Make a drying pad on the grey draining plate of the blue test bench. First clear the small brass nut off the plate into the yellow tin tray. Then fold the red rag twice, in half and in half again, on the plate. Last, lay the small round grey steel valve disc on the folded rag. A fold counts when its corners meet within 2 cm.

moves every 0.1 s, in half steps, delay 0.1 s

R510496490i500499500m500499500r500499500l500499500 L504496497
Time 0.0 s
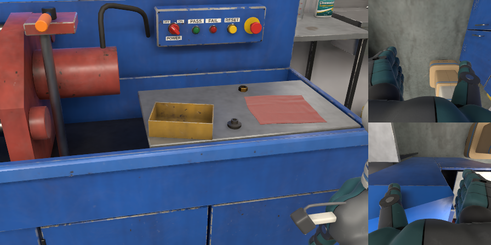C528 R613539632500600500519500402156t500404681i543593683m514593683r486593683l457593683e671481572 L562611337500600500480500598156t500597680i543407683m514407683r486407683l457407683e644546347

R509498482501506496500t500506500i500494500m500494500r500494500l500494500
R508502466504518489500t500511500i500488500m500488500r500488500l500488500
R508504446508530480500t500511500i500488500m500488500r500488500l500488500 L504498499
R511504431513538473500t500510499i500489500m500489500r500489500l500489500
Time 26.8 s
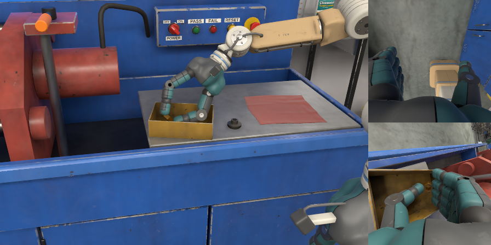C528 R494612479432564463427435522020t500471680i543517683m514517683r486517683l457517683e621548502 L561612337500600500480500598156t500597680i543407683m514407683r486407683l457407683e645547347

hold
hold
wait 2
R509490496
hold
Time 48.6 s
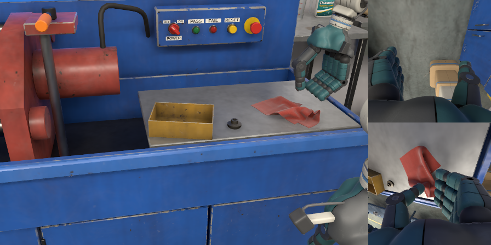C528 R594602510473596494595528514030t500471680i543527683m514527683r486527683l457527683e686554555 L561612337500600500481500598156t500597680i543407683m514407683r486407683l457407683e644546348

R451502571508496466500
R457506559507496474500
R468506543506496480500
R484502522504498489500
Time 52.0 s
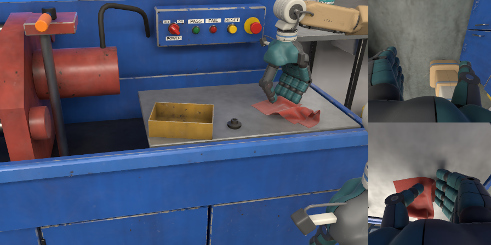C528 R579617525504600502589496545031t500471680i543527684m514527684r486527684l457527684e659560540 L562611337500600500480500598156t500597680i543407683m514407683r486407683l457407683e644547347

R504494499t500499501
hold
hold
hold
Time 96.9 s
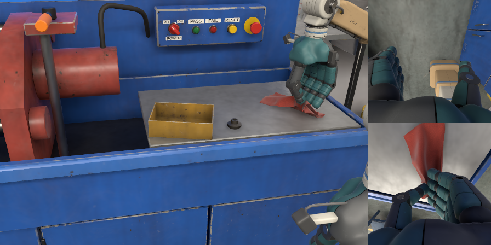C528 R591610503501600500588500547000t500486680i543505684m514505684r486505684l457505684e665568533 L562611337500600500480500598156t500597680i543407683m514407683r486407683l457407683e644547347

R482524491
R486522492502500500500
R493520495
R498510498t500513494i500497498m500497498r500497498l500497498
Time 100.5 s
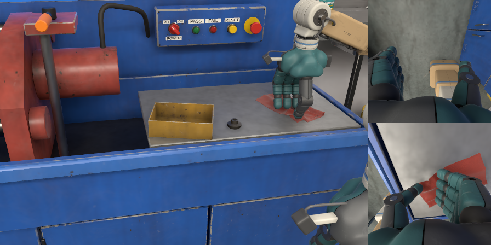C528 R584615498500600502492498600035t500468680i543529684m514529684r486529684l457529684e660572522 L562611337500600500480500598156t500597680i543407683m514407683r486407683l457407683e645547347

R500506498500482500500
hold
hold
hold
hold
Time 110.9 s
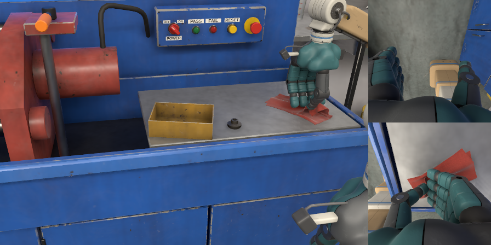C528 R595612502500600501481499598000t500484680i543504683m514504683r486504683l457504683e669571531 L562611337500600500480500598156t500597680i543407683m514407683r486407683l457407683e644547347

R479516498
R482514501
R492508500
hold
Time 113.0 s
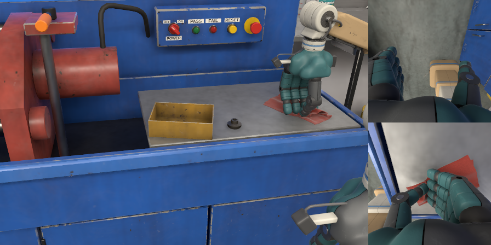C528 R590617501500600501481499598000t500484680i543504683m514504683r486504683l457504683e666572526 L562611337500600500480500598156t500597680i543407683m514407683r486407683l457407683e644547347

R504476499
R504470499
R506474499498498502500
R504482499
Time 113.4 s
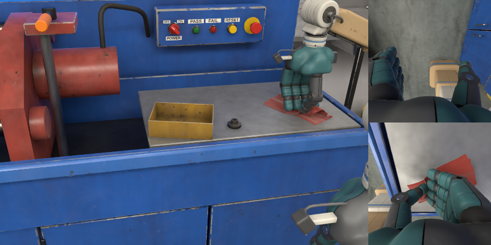C528 R590614501500600501481499598000t500484680i543504683m514504683r486504683l457504683e665571528 L562611337500600500480500598156t500597680i543407683m514407683r486407683l457407683e644547347

hold
hold
hold
hold
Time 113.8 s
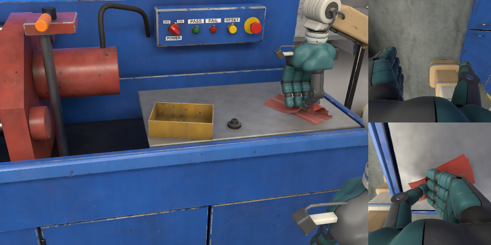C528 R591612501499600500480500598000t500484680i543504683m514504683r486504683l457504683e666570529 L562611337500600500480500598156t500597680i543407683m514407683r486407683l457407683e644547347

hold
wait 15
R502506502502494500500
R503514504502490498500
R503514507502490498500
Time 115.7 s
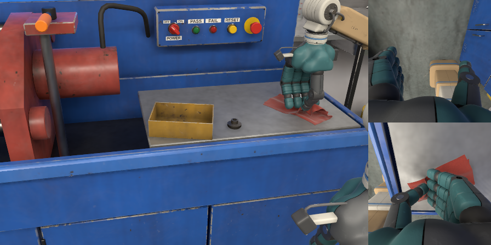C528 R591613502500600501477499597000t500484680i543504683m514504683r486504683l457504683e666571529 L562611337500600500480500598156t500597680i543407683m514407683r486407683l457407683e644547347

R505510513500492500500
R505510517500494502500
R505508515500494502500
R503504507
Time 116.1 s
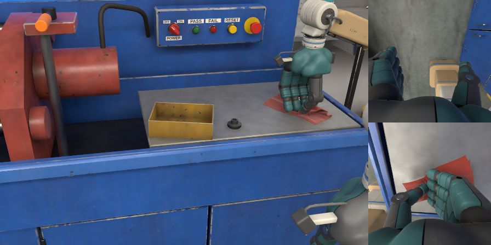C528 R591616504500600501472499596000t500484680i543504683m514504683r486504683l457504683e667570530 L562611337500600500480500598156t500597680i543407683m514407683r486407683l457407683e644547347

hold
hold
hold
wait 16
R503482493488498500500
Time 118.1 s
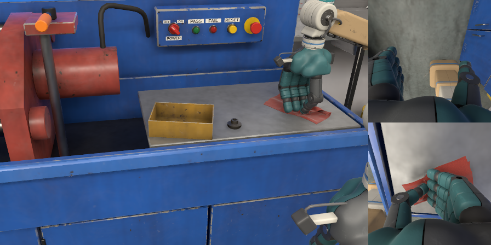C528 R591617505500600501471499596000t500485680i543504683m514504683r486504683l457504683e668570531 L562611337500600500480500598156t500597680i543407683m514407683r486407683l457407683e644547347

R504470487473494499500
R502474491467494500500
R503484493465494501500
R503488493463494499500
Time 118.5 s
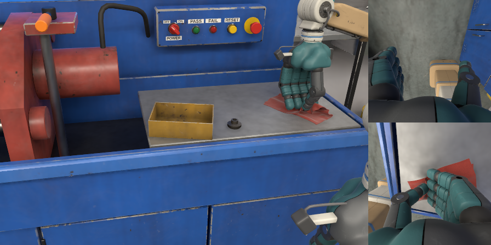C528 R591614504500599489468511594000t500485680i543504683m514504683r486504683l457504683e668564540 L562611337500600500480500598156t500597680i543407683m514407683r486407683l457407683e644547347

R503488493463494499500
R503488493463492499500
R503490493464492501500
R501492494465494501500
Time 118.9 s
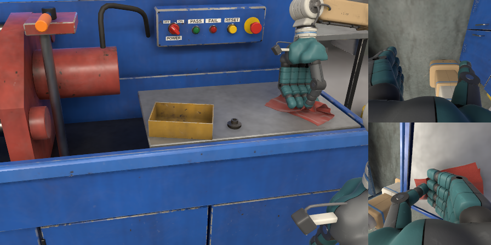C528 R591612502502593463464535587000t500485680i543504683m514504683r486504683l457504683e670557549 L562611337500600500480500598156t500597680i543407683m514407683r486407683l457407683e644547347

R501492494471494499500
R501492494484496499500
R501494496494498501500
hold
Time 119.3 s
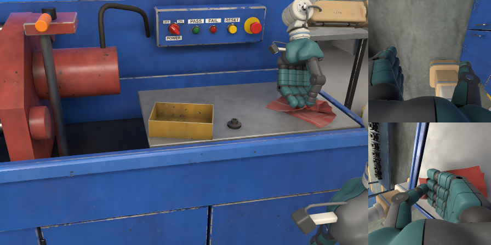C528 R591610500506582443461555574000t500485680i543504683m514504683r486504683l457504683e670555551 L562611337500600500480500598156t500597680i543407683m514407683r486407683l457407683e644547347

hold
hold
hold
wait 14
R503506495506496491500
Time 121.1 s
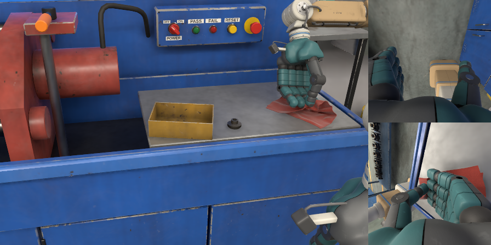C528 R591610500505581442460555573000t500485679i543504683m514504683r486504683l457504683e670554551 L562611337500600500480500598156t500597680i543407683m514407683r486407683l457407683e644547347

R503516493513494481500
R500518490514492479500
R502516489515492481500
R503508493510494488500
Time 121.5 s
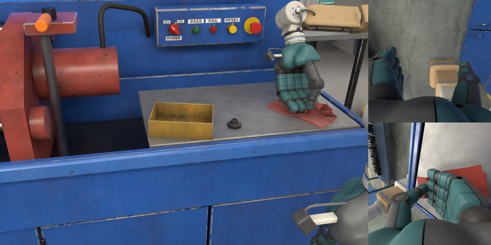C528 R591614499517584448463554576000t500485679i543504683m514504683r486504683l457504683e663558544 L562612337500600500480500598156t500597680i543407683m514407683r486407683l457407683e644547347

R504500497
hold
hold
hold
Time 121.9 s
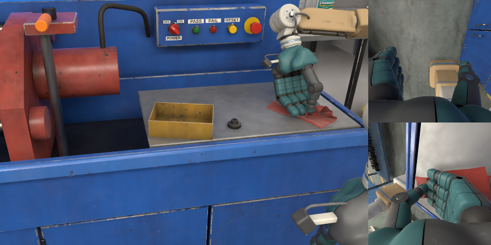C528 R592615498523585452464553577000t500485679i543504683m514504683r486504683l457504683e660560540 L562611337500600500480500598156t500597680i543407683m514407683r486407683l457407683e645547347

R502498498
hold
R502498500
R502500500
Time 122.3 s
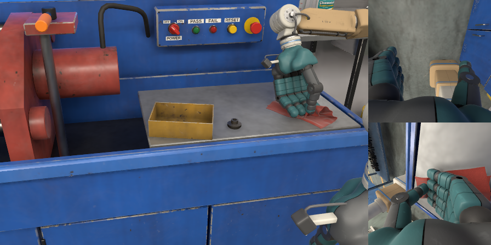C528 R591616498523585452464553577000t500485679i543504683m514504683r486504683l457504683e660560540 L562612337500600500480500598156t500597680i543407683m514407683r486407683l457407683e645547347

R504500499
hold
R502498500
hold
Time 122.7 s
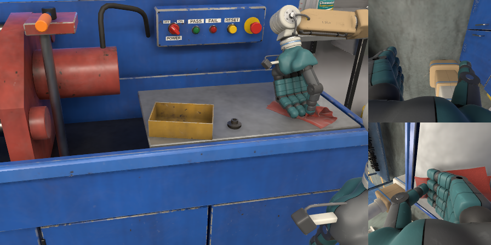C528 R592616498522585452464553577000t500485679i543504683m514504683r486504683l457504683e660560540 L562611337500600500480500598156t500597680i543407683m514407683r486407683l457407683e645547347

hold
R504496497
hold
hold
hold
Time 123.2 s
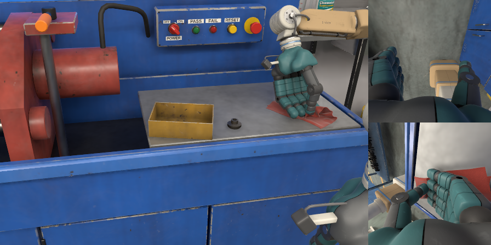C528 R592616498522585452464553577000t500485679i543504683m514504683r486504683l457504683e660561540 L562611337500600500480500598156t500597680i543407683m514407683r486407683l457407683e645547347

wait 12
R504494497t500518492
R505492495t500513494i500497498m500497498r500497498l500497498
R507492493t500500499i500510500m500511501r500511501l500510500
R506490491t500488500i500520500m500517500r500517500l500520500
R506490489t500484501i500517500m500514499r500514499l500517500
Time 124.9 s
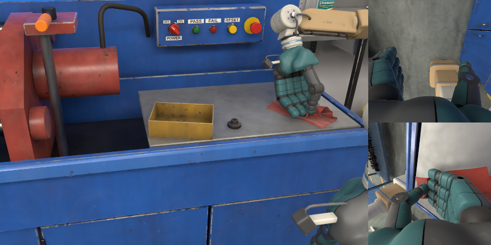C528 R592616497522585452464553577000t500486679i543509683m514509683r486509683l457509683e660561540 L562611337500600500480500598156t500597680i543407683m514407683r486407683l457407683e645547347

R506492491t500485502i500514500m500514500r500514500l500514500
R505494495t500491501r500508500
hold
Rl500503500
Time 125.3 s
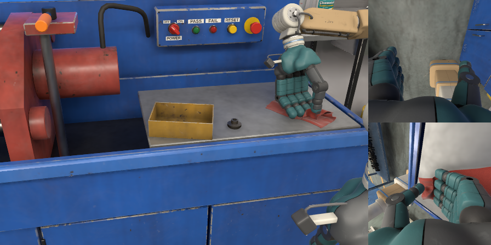C528 R593615496523585452464553577027t500472680i543524683m514524683r486524683l457524683e661561540 L562611337500600500480500598156t500597680i543407683m514407683r486407683l457407683e645547347

Rt500499500l500503500
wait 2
R506484501502502502500
R509472504507506505500l500503501
R511474504518512509500l500501500
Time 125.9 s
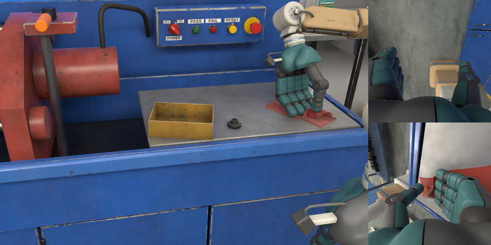C528 R593614496522585453464552578029t500471680i543526683m514526683r486526683l457526683e661561540 L562612337500600500480500598156t500597680i543407683m514407683r486407683l457407683e644547347

R513484504529518511500
R513492504535522512500
R513496506534524510500
R513496506534522508500
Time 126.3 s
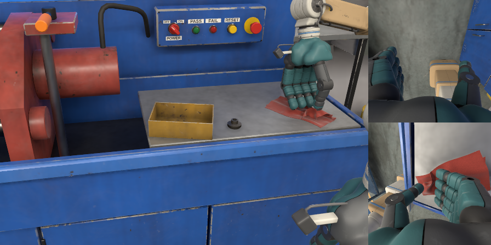C528 R595610498508595471473530592030t500471680i543526683m514526683r486526683l457526683e667561543 L562611337500600500480500598156t500597680i543407683m514407683r486407683l457407683e645547347

R514496508536522507500
R511496506532520508500
R511496506526518507500
R509496504515510503500
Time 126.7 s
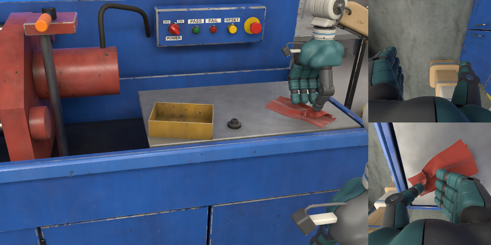C528 R597610500500600492487508599030t500471680i543526683m514526683r486526683l457526683e670568536 L562612337500600500480500598156t500597680i543407683m514407683r486407683l457407683e644547347

hold
hold
hold
R506510499502504498500
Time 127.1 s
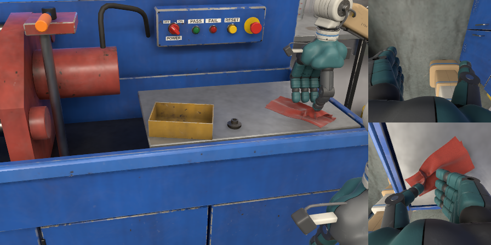C528 R598610501498600499491501600030t500471680i543526683m514526683r486526683l457526683e671570533 L562611337500600500480500598156t500597680i543407683m514407683r486407683l457407683e644547347

R508522500502506498500
R511526504502504498500
R509520506
R505510503500502500500
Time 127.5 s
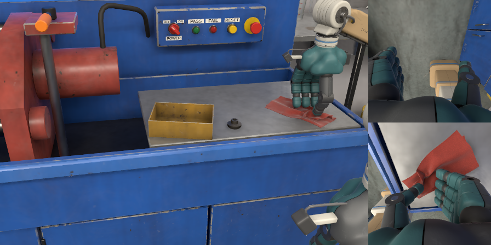C528 R599615501500600500494500600030t500471680i543526683m514526683r486526683l457526683e673572531 L562612337500600500480500598156t500597680i543407683m514407683r486407683l457407683e644547347

hold
R502496500
hold
hold
R504500497
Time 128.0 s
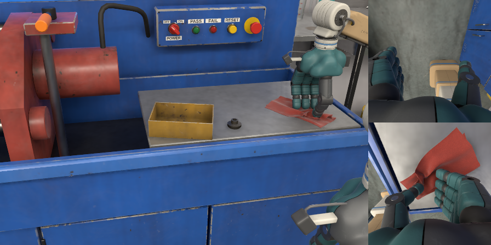C528 R599616502500600500495500600030t500471680i543526683m514526683r486526683l457526683e674572531 L562612337500600500480500598156t500597680i543407683m514407683r486407683l457407683e644547347

R502502498
R502502500
R502502500
hold
hold
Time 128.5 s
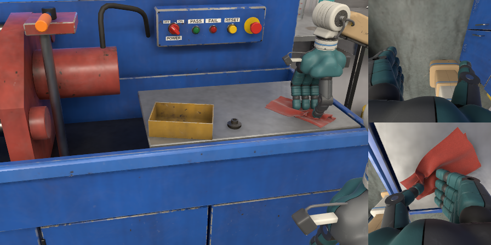C528 R599617502500600499495501600029t500471680i543526683m514526683r486526683l457526683e674572530 L562611337500600500480500598156t500597680i543407683m514407683r486407683l457407683e644547347

Rt500499501
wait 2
R502500502500500500500
R502502502496500501500t500498501
R502502502496500501500
hold
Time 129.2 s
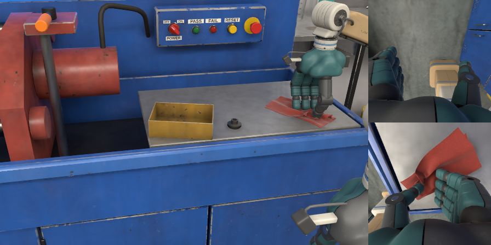C528 R599617502500600497494503600029t500471680i543526683m514526683r486526683l457526683e674572532 L562611337500600500480500598156t500597680i543407683m514407683r486407683l457407683e644547347

hold
hold
R504500499
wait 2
Rt500494500i500505500m500505500r500504500l500504500
R504502497t500493500
R503502495t500491500i500508500m500508500r500505500l500505500
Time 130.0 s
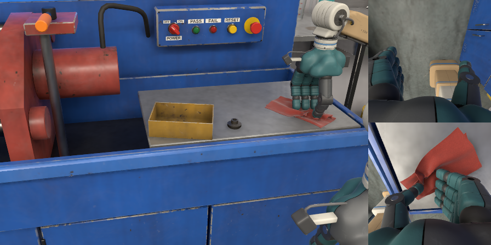C528 R599617502500600497494503600032t500469680i543528683m514528683r486528683l457528683e675571533 L562611337500600500480500598156t500597680i543407683m514407683r486407683l457407683e644547347

R503500495t500490501i500509501m500509501r500506501l500506501
Rt500491500i500509501m500509501
R503502495t500489500i500512501m500512501r500506501l500506501
Rt500493499i500511500m500511500r500504500l500504500
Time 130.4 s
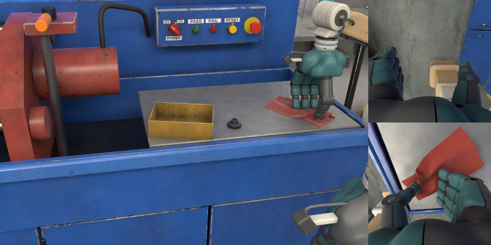C528 R599617501500600497494503600047t500461681i543534684m514534684r486534684l457534684e674572532 L562612337500600500480500598156t500597680i543407683m514407683r486407683l457407683e644547347

R504502499498500498500t500499500i500510500m500510500r500503500
Rt500502500
Rt500503500i500500499m500500499r500498500l500498500
Rt500507499i500496500m500496500r500495500l500495500
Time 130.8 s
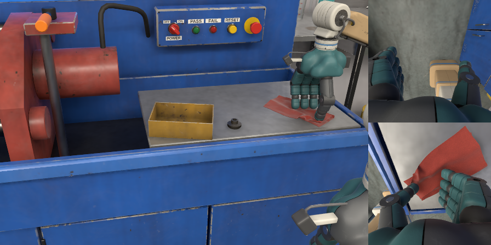C528 R599617501500600497494503600056t500457680i543539683m514539683r486539683l457539683e674572531 L562612337500600500480500598156t500597680i543407683m514407683r486407683l457407683e644547347

Rt500511497i500493499m500493499r500493499l500493499
Rt500511497r500493499l500493499
Rt500507499i500495500m500495500
Rt500503500r500497500l500497500
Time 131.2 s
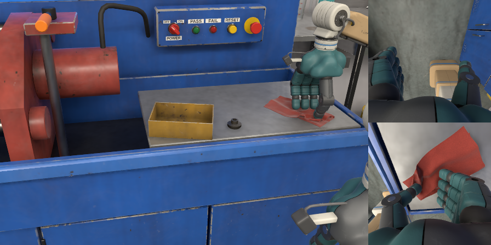C528 R599617501500600497494503600041t500466678i543533683m514533683r486533683l457533683e674572531 L562611337500600500480500598156t500597680i543407683m514407683r486407683l457407683e644547347

Rt500499501
Ri500499501
Rt500497502r500499501l500499501
R504502497500500500500
Rt500498501
R504502497500500498500t500497500i500503500m500503500r500503500l500503500
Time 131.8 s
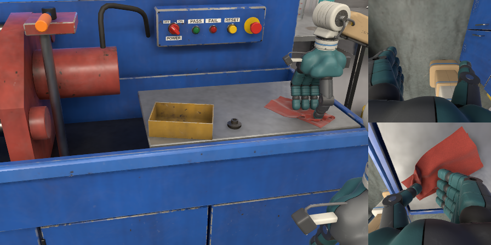C528 R599617501499600497494503600040t500465680i543531683m514531683r486531683l457531683e675572531 L562611337500600500480500598156t500597680i543407683m514407683r486407683l457407683e644547347

R504502497t500498500
R503502495t500492500i500509500m500509500r500509500l500509500
R504500497500500500500t500497500i500504500m500504500r500504500l500504500
R504500497t500493501i500509501m500509501r500508501l500508501
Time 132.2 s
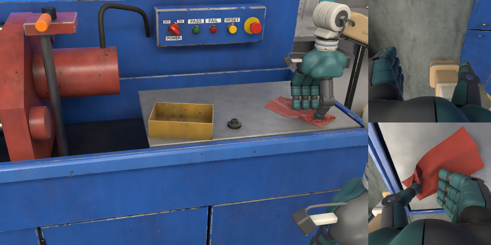C528 R599617500500600498494502600047t500462680i543535683m514535683r486535683l457535683e674573530 L562612337500600500480500598156t500597680i543407683m514407683r486407683l457407683e644547347

Rt500497501i500505501m500505501r500503501l500503501
R504500497t500491500i500512500m500512500r500508500l500508500
Rt500484500i500517500m500517500r500512500l500512500
Rt500480499i500521499m500521499r500513500l500513500
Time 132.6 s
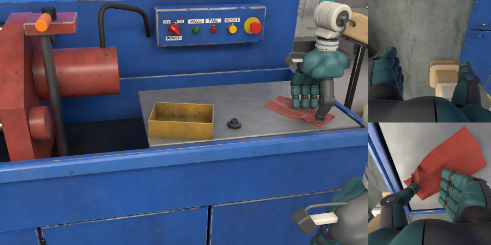C528 R599617500500600498494502600056t500458681i543540684m514540684r486540684l457540684e674573530 L562611337500600500480500598156t500597680i543407683m514407683r486407683l457407683e644547347

Rt500480499i500519499m500519499
Rt500483498i500515499m500515499
Ri500513499m500513499
R502500498t500499500i500506500m500506500r500499500l500499500
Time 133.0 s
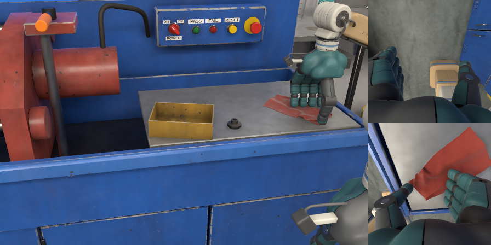C528 R599617500500600498494502600089t500441680i543556683m514556683r486556683l457556683e675573530 L562611337500600500480500598156t500597680i543407683m514407683r486407683l457407683e644547347

Rt500511500i500497500m500497500r500495500l500495500
Rt500520500i500492500m500492500r500491500l500491500
R504500497500500498500t500505501i500496501m500496501r500496501l500496501
Rt500506500i500496500m500496500r500496500l500496500
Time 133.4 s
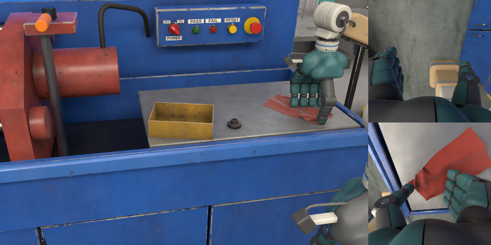C528 R599617500500600498494502600081t500447680i543553683m514553683r486553683l457553683e674573529 L562611337500600500480500598156t500597680i543407683m514407683r486407683l457407683e644547347

Rt500511500i500493500m500493500r500493500l500493500
R502500500t500510500i500494500m500494500r500494500l500494500
Rt500506500
Rt500503500i500496500m500496500r500496500l500496500
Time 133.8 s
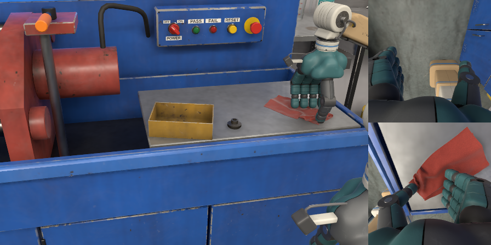C528 R599617500500600499494501600068t500454680i543548683m514548683r486548683l457548683e674573529 L562611337500600500480500598156t500597680i543407683m514407683r486407683l457407683e644547347

R504500497i500496500m500496500r500496500l500496500
hold
hold
Ri500498500m500498500r500498500l500498500
R502494500500500500500
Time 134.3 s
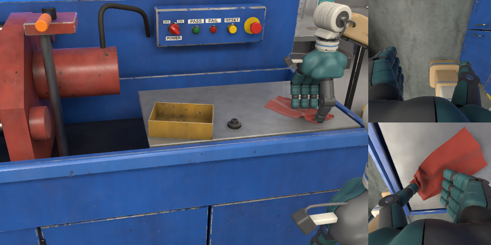C528 R599617500500600499494501600063t500455680i543545683m514545683r486545683l457545683e674573529 L562611337500600500480500598156t500597680i543407683m514407683r486407683l457407683e644547347

R504484497t500499500
R504472497
R498466502500496498500
R492468510500492498500t500502500i500498500m500498500r500498500l500498500
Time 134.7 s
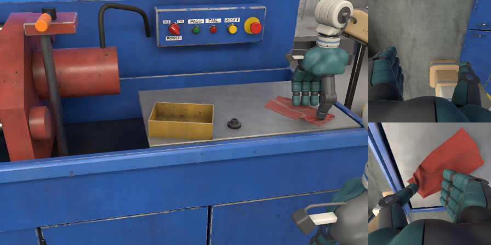C528 R599614500500600499494501600062t500455680i543543683m514543683r486543683l457543683e673573530 L562611337500600500480500598156t500597680i543407683m514407683r486407683l457407683e644547347

R485478519502488500500t500508500i500492500m500492500r500492500l500492500
R484488523502486500500t500507500i500493500m500493500r500493500l500493500
R491494514502490500500t500505500i500498500m500498500r500498500l500498500
R497496505t500501500i500499500m500499500r500499500l500499500
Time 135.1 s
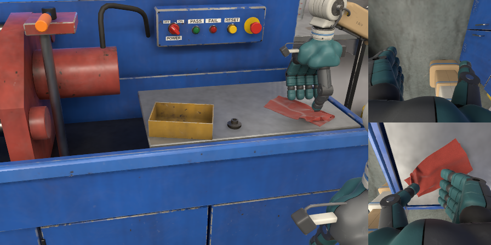C528 R596610504501600500485500599052t500460680i543538683m514538683r486538683l457538683e669569534 L562611337500600500480500598156t500597680i543407683m514407683r486407683l457407683e644547347

R502496500t500505500i500495500m500495500r500495500l500495500
Ri500495500m500495500r500495500l500495500
Ri500495500m500495500r500495500l500495500
Rt500504500i500498500m500498500r500498500l500498500
